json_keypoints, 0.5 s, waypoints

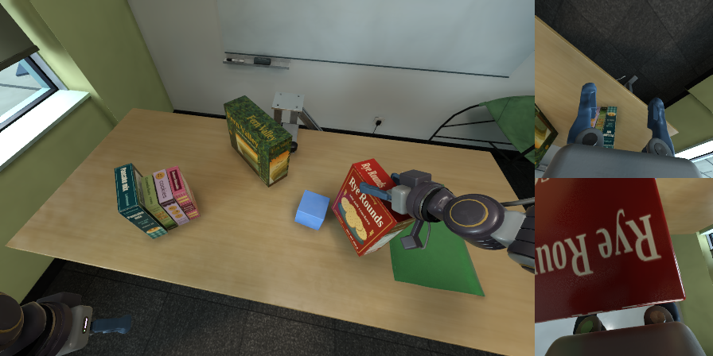R 396 -333 1058, 80 0 -60, -1 100 0, 65. L 301 241 1023, 0 0 -100, 0 100 0, 72. Base. Head -17 54. Camera 230 -22 1430, 56 -17 -81, -30 -96 0
{"right": {"points": [300.8, -333.4, 1130.8, 396.7, -375.2, 1058.3, 396.2, -290.7, 1058.2]}, "left": {"points": [301.3, 241.3, 1143.2, 301.1, 287.4, 1023.2, 301.1, 195.4, 1023.2]}, "base": [0.0, 0.0, 0.000], "head": [-0.301, 0.948]}

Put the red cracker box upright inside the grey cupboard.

{"right": {"points": [300.7, -333.1, 1131.7, 396.3, -370.4, 1059.0, 395.8, -294.8, 1058.8]}, "left": {"points": [300.5, 241.8, 1143.1, 300.6, 287.7, 1023.1, 300.6, 195.7, 1023.1]}, "base": [-82.3, -102.8, -0.206], "head": [-0.304, 0.947]}
